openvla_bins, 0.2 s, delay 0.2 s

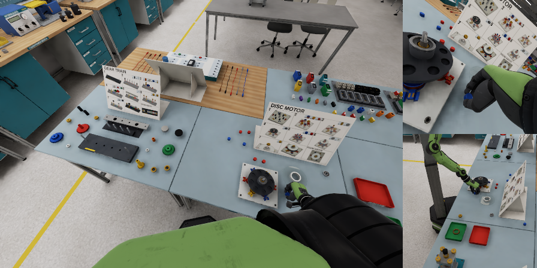R 446 309 790, 0 56 83, 31 -79 53, 12, tips 15 32 124, 23 58 125, 6 60 125, -10 43 55. Base. Head -10 56. Camera 856, 0 -56 -83

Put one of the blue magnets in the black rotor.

121 119 124 128 127 127 0 128 128 128 128 128 128 128 128 128 128 128 128 128 128 128 128 128
